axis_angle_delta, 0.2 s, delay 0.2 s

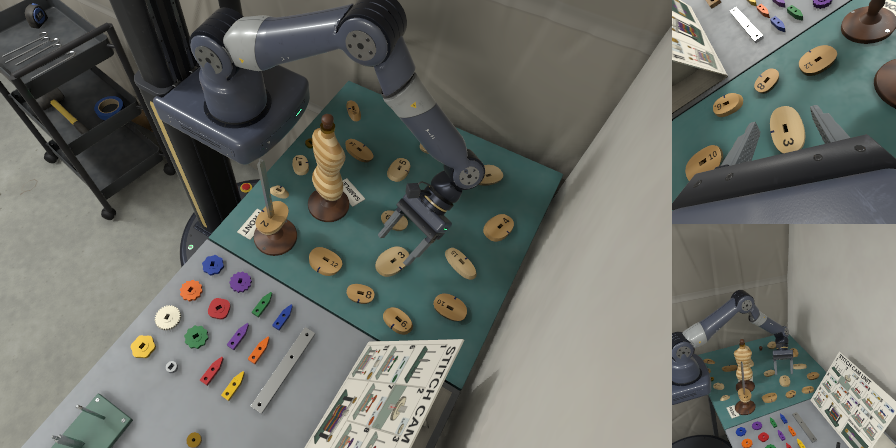R 563 -84 61, -24 -66 -71, -94 34 1, 75. Base. Camera 727 -592 986, -28 44 -85, 84 55 1

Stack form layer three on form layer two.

position: 0.3 0.1 -1.1; rotation: -0.19 -0.45 0.87 1.1
base: 0.0 0.0 0.0
